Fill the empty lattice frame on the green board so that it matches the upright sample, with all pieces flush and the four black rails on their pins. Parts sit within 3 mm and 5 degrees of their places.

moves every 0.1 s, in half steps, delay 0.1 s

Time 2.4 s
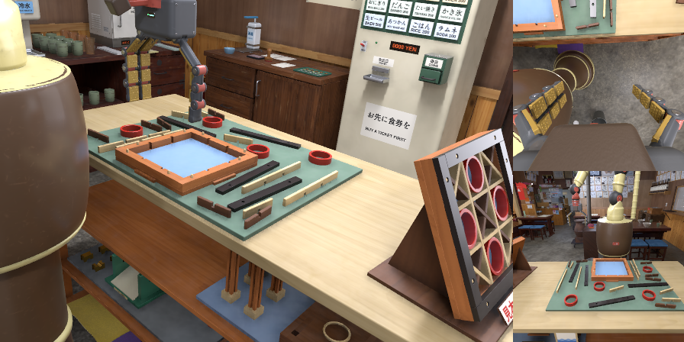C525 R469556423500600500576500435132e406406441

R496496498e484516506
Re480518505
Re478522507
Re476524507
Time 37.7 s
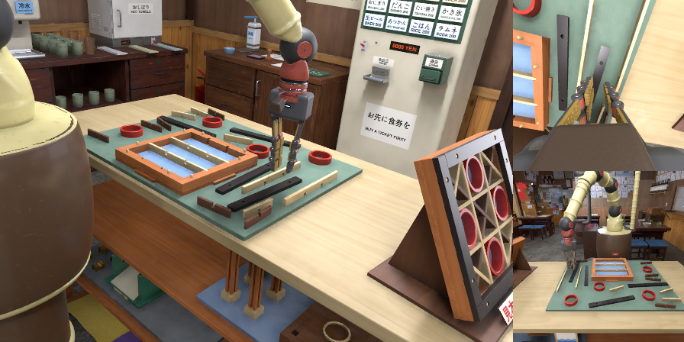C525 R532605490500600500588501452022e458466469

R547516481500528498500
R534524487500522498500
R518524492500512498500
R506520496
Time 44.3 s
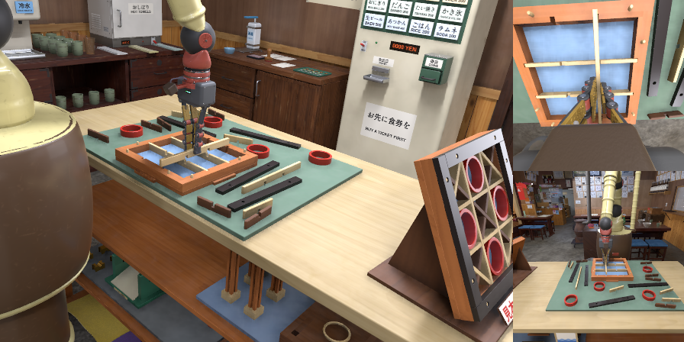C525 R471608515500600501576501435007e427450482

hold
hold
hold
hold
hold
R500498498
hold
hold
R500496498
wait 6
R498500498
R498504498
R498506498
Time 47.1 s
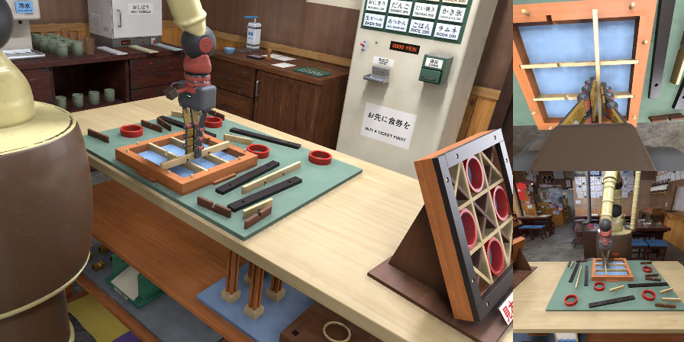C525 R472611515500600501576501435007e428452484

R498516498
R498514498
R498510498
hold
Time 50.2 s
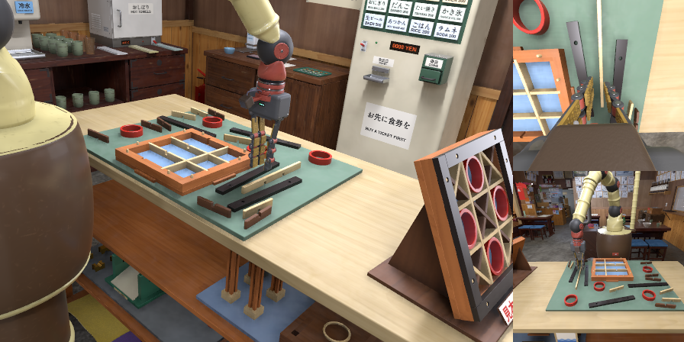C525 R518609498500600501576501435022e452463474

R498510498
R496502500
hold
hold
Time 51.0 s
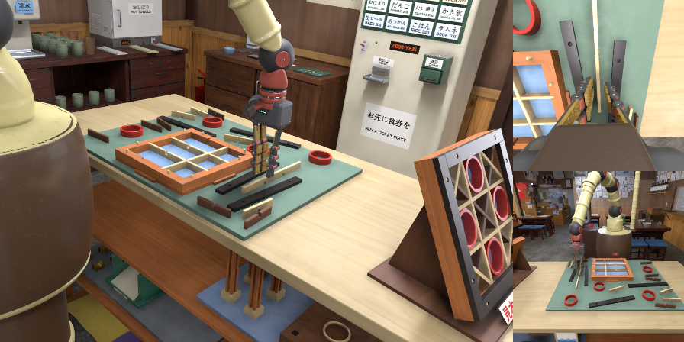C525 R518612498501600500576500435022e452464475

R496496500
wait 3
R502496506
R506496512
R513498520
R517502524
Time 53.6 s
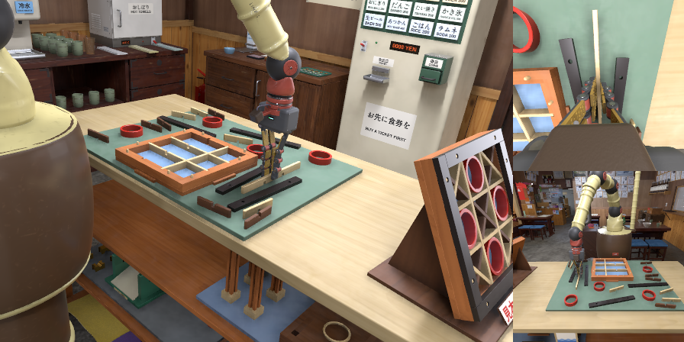C525 R523617504500600500576500435007e457470479

R498484500
R496470500
R492448502
R480438505
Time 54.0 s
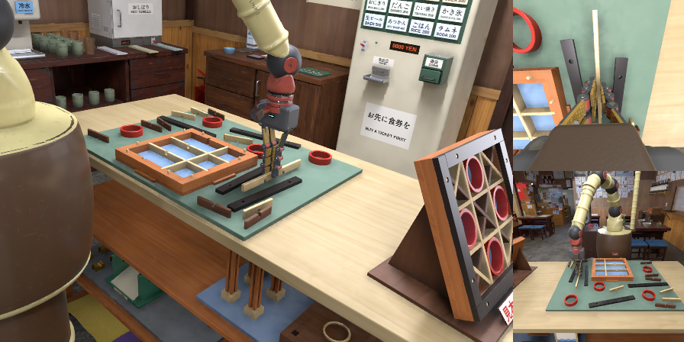C525 R523614504500600500576500435007e454466478

R451442519
R419460528
R401478535
R399488535
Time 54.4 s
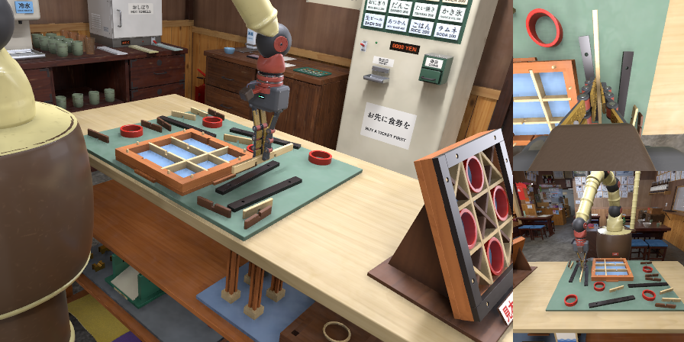C525 R509604509501600500576499435007e444457479

R399496535
R399498535
R397498535
R397496535
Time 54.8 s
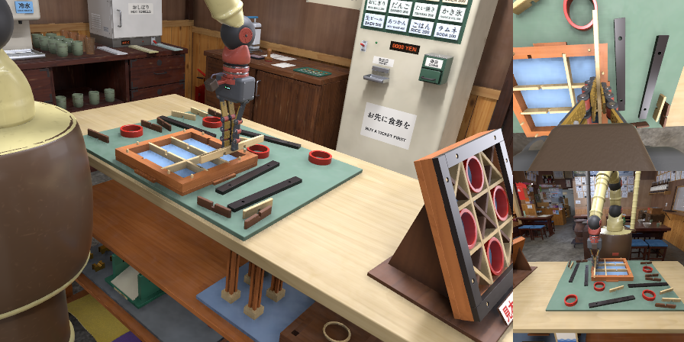C525 R490604516501600500576499435007e432451483

R399496535
R401498535
R407498534
R417500528
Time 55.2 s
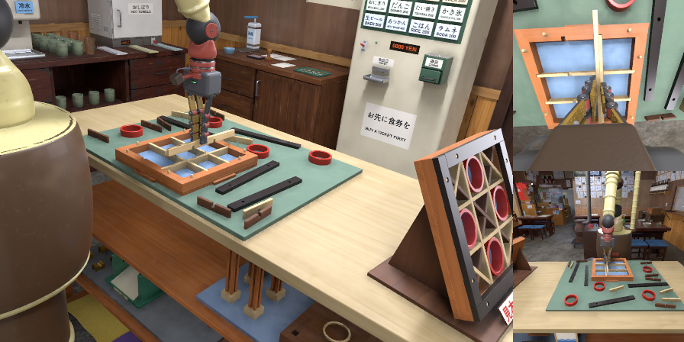C525 R469604523501600500576499435007e422448486

R435506522
R454514515
R476518507
R492518502
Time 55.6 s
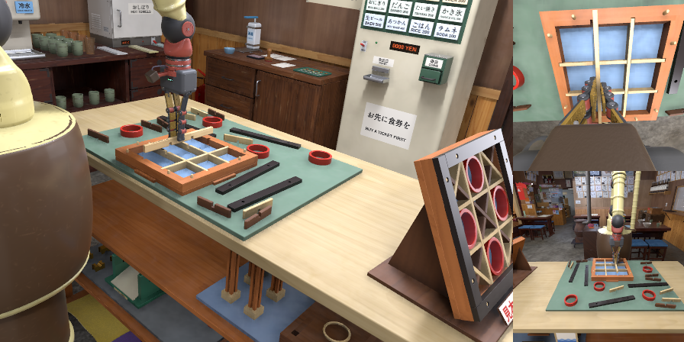C525 R457606528501600500576500435007e418448489

hold
hold
R500496496
hold
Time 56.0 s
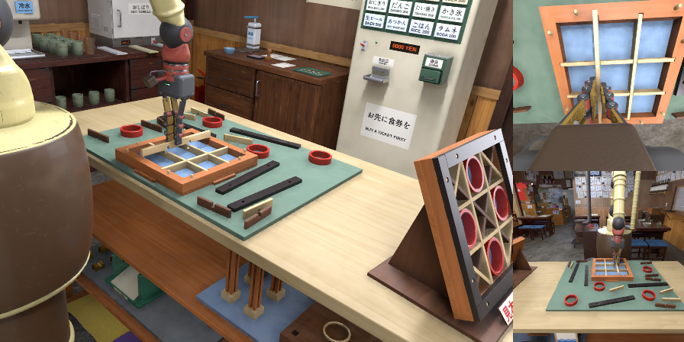C525 R457608528500600500576500435007e419449489

hold
hold
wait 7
R502498498
hold
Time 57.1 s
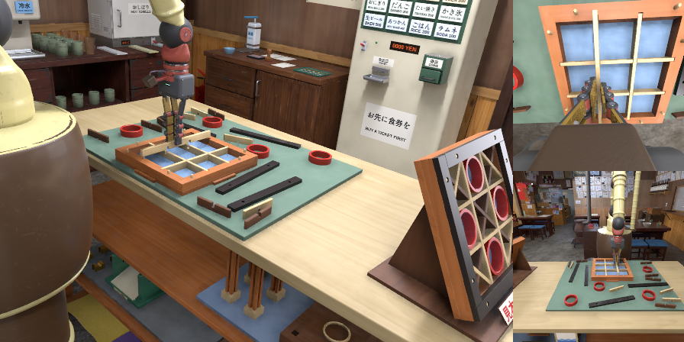C525 R457608528500600500576500435007e419449489

hold
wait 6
R500500496
R500504496
R500506498
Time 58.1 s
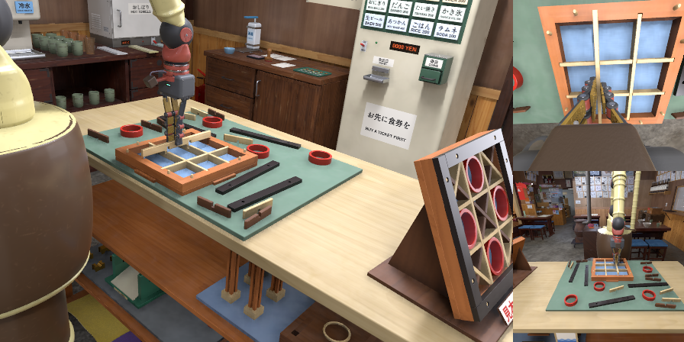C525 R457609527500600500576500435007e419449490

R500504498
R500504498
R498504498
hold
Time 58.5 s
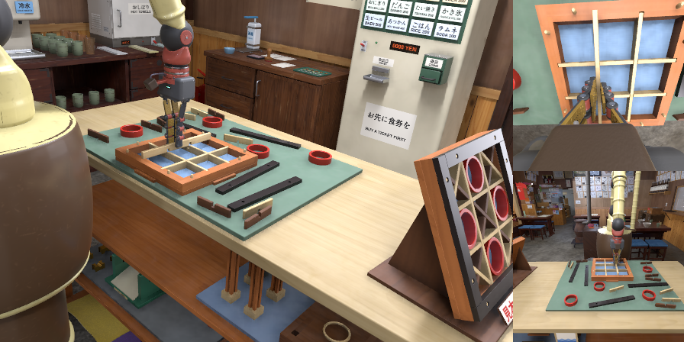C525 R457610528500600501576500435007e420450490

hold
hold
R500504496
R500512498
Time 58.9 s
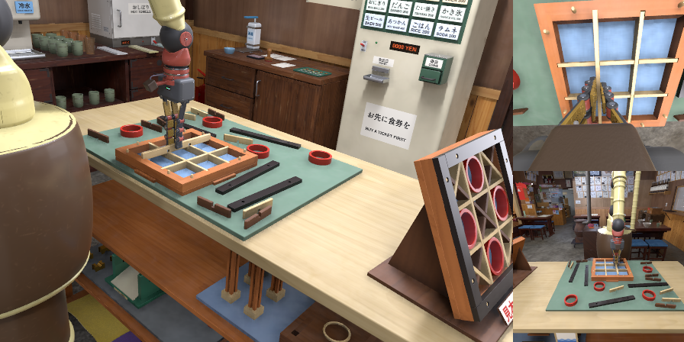C525 R457611528500600501576500435007e420451491

R500516498
R500514498
R500508496
R500504496
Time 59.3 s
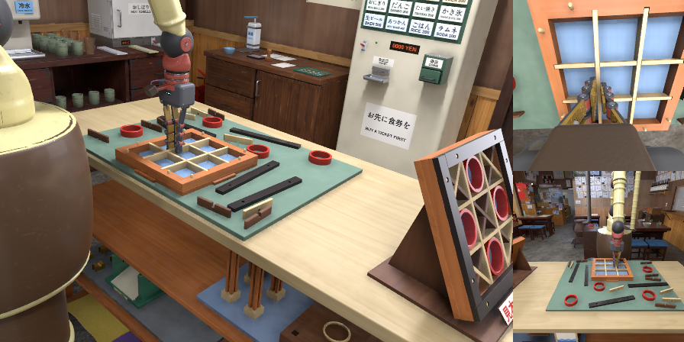C525 R457614528500600500576500435007e422453492

hold
hold
R500498498500500500514
R500498498500500500510
hold
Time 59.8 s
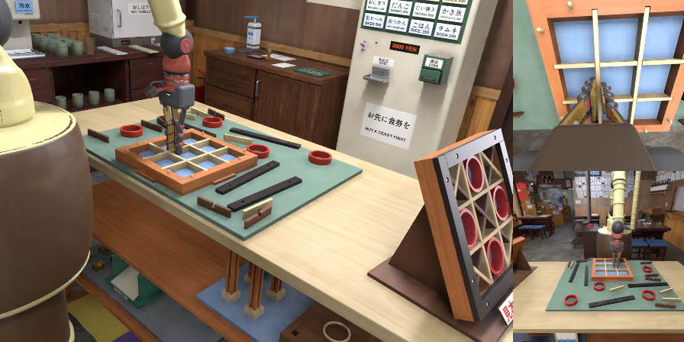C525 R457615528500600501576500435010e422453492

hold
hold
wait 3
R498484498
R500470500500498500500
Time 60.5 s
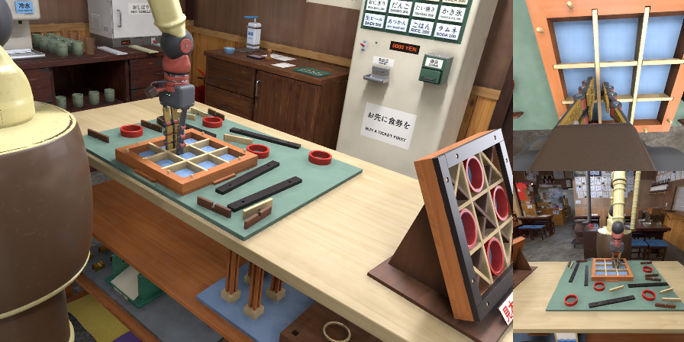C525 R457614528500600500576500435017e422453492

R504454516500492500500
R507450536500484500505
R512462566500474500500
R516482586500464500500
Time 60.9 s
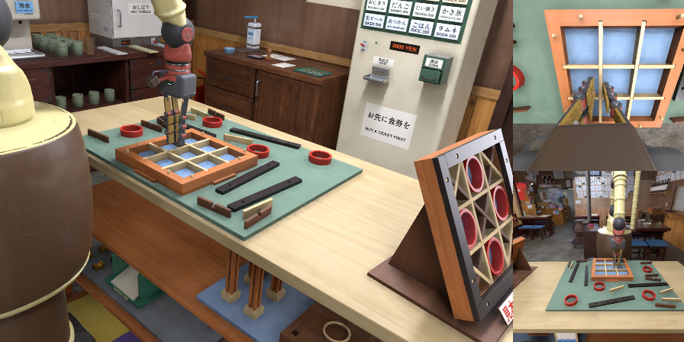C525 R458606533500600501581500441017e419449492

R519494599500460500500
R519498599500460500500
R519496597502460500500
R517496595502460500500
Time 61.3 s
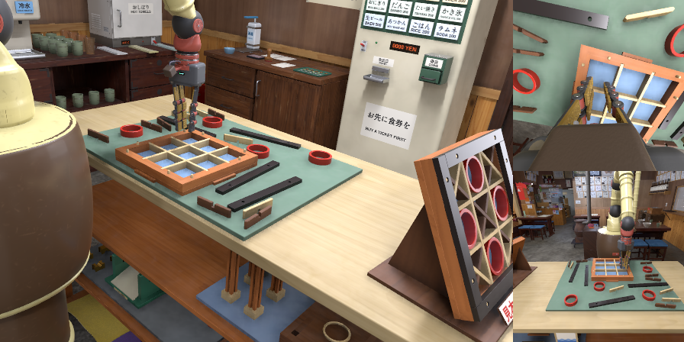C525 R462605554500600499594500466022e421455503

R517496595502460500500
R517498597502460500500
R519498597502460500500
R519496597502460500500
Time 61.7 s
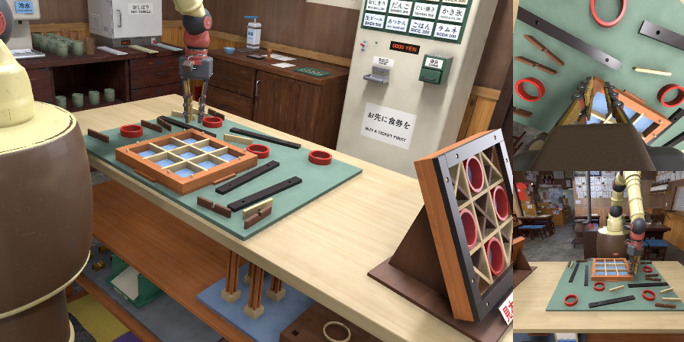C525 R465605574500600499600500495022e423463514

R519496597502460500500
R519496597504460500500
R519498595504460500500
R517496595502460500500
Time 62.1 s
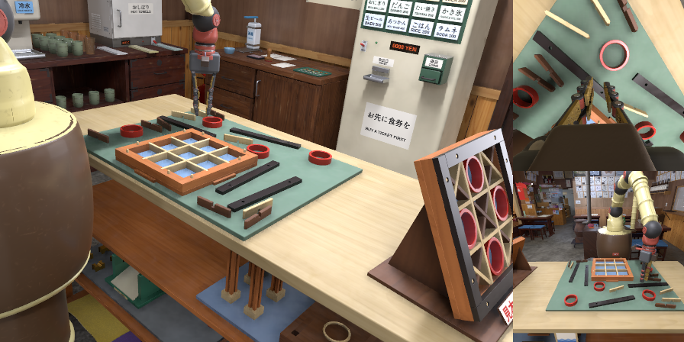C525 R469605595500600500597501524022e425473525

R517496597502460498500
R519498595502460498500
R518500589502462500500
R516504580502466500500
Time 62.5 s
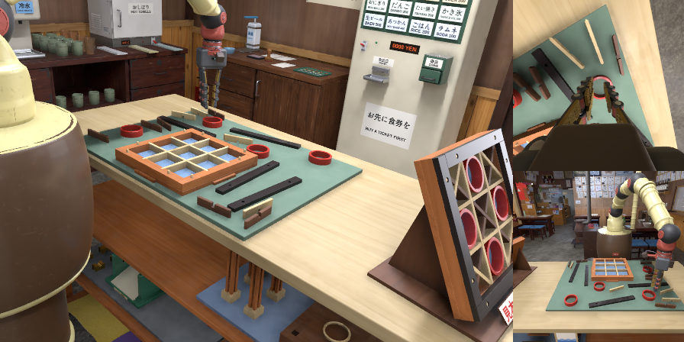C525 R473605616500600499586501551022e427488536

R512514564504472500500
R509524546504480500500
R505526524502490498500
R502520508502496498500
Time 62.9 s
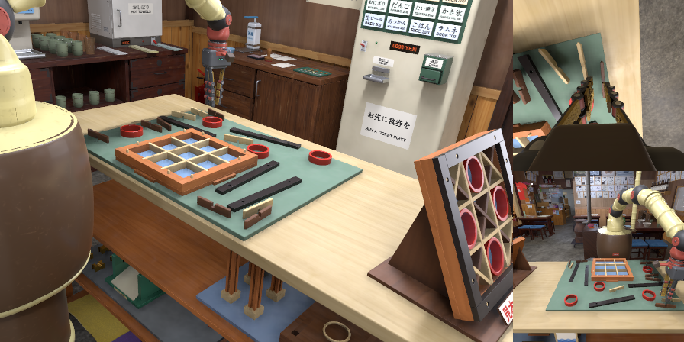C525 R475609629499600499575501566022e429501543

R498510498
R500502496
hold
hold
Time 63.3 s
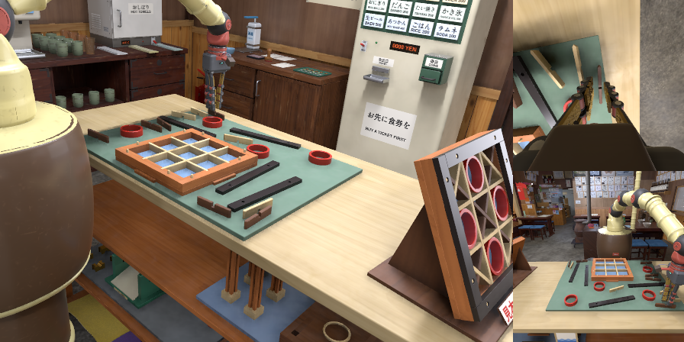C525 R475612629500600500575500566022e429502543

hold
R502500494
R506502492502498500500
R508510490
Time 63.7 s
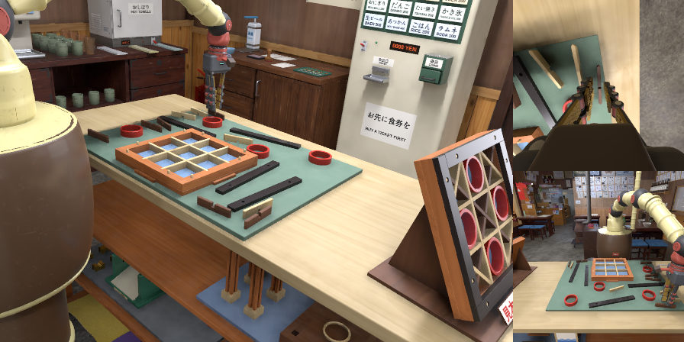C525 R476613629500600500575500567022e429503543

R506516492
R502518494
R500514496
R500508498
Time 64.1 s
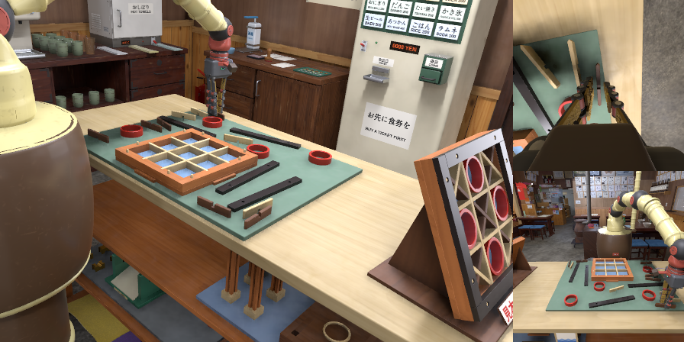C525 R477617629500600501574500567022e430505543

R498504496
hold
hold
hold
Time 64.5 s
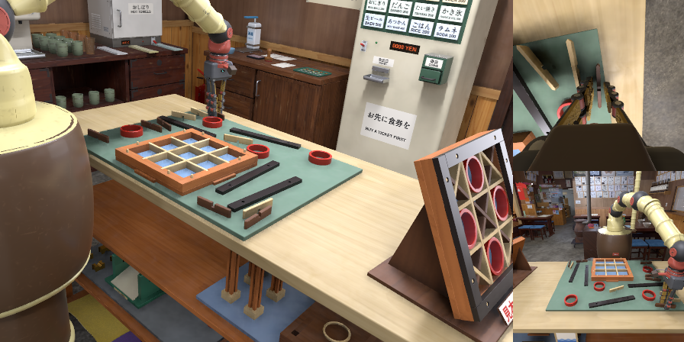C525 R477618628500600501574500567022e430506543

R500496498500500500478
hold
hold
hold
hold
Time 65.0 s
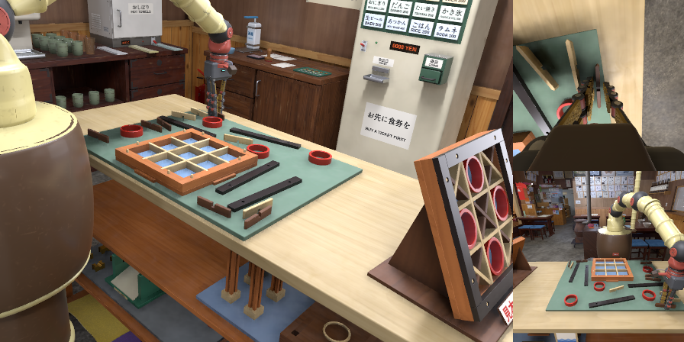C525 R477618629500600500574500567014e430506543

hold
hold
hold
hold
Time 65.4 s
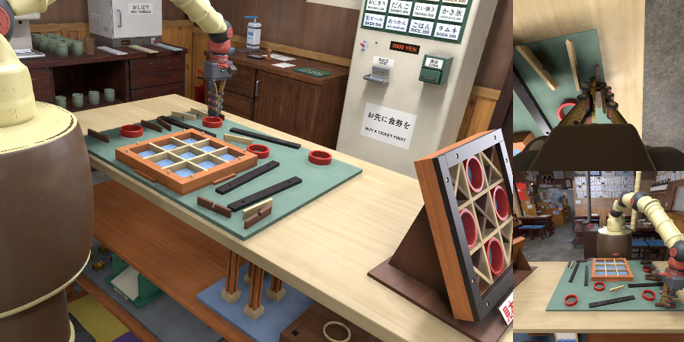C525 R477618629500600500574500567008e430506543

hold
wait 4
R500494494
hold
hold
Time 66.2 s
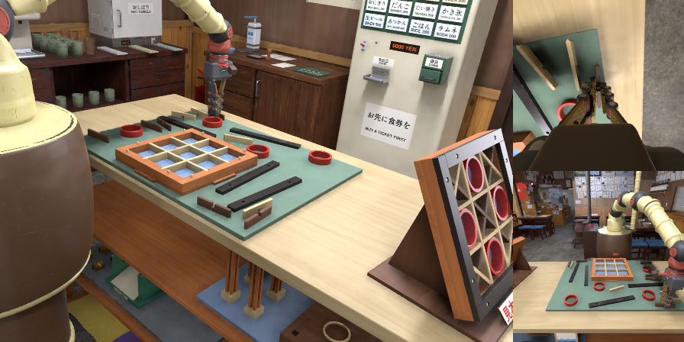C525 R477618628500600500574500567007e430506543

hold
R498484496
R498470496
R498448492
R497436478500504500500
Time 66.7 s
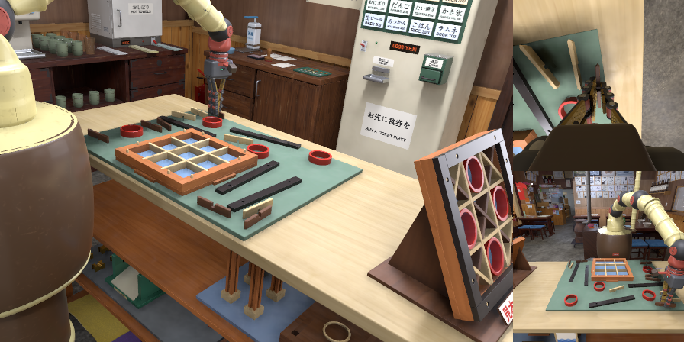C525 R477614628500600501574499567007e430501542

R491440448500512500500
R486456418500518502500
R483478399498522502500
R483488396498524502500
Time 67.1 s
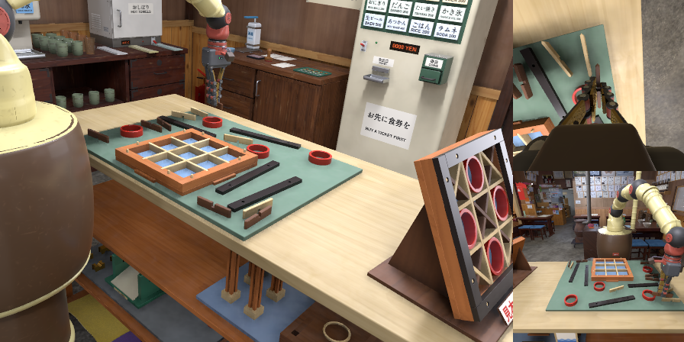C525 R475604616500600502580499560007e428483533

R481498393498526500500
R481498393498526500500
R481496393498526502500
R481494395498524502500
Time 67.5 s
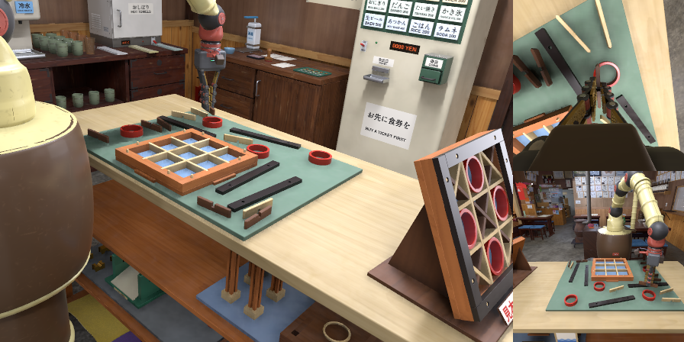C525 R471604595500600502590499544007e425469521

R483496393498524502500
R483498393498526500500
R481498393498526500500
R481496395498524500500
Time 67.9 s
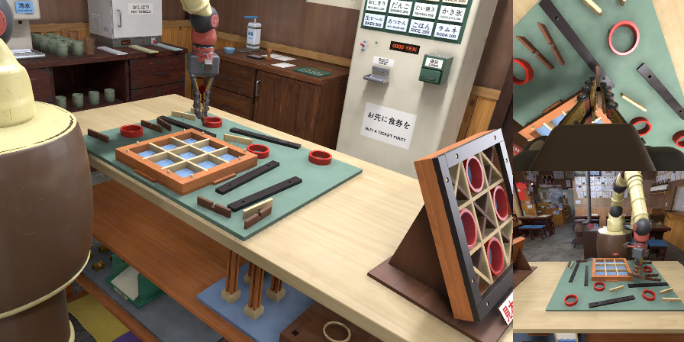C525 R467604573500600502596499527007e423460510

R483496403498522502500
R486498416498520502500
R488508434498516500500
R491514452498512500500
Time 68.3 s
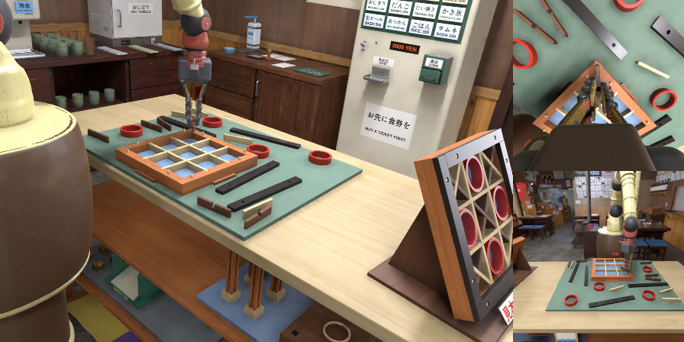C525 R464604554500600501599500512007e422454501

R495518474
R500516490
R500508496
hold
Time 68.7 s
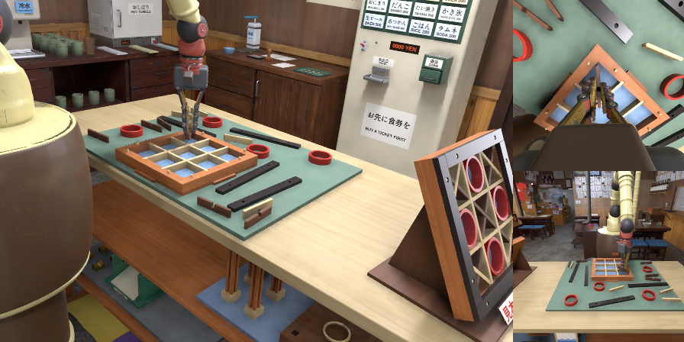C525 R464608550500600500600500508007e423456501

hold
hold
R500498498
hold
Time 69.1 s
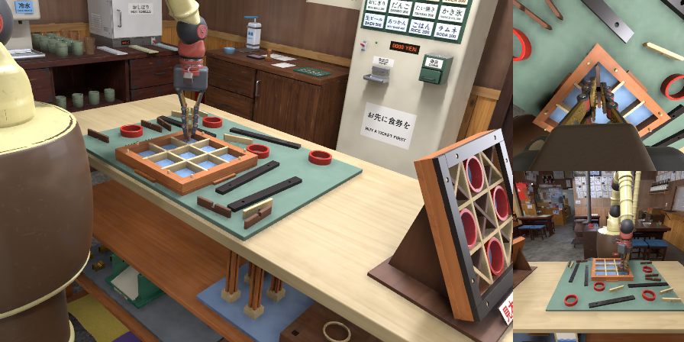C525 R463608550500600500600500508007e423455501

hold
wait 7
R500498498
hold
hold
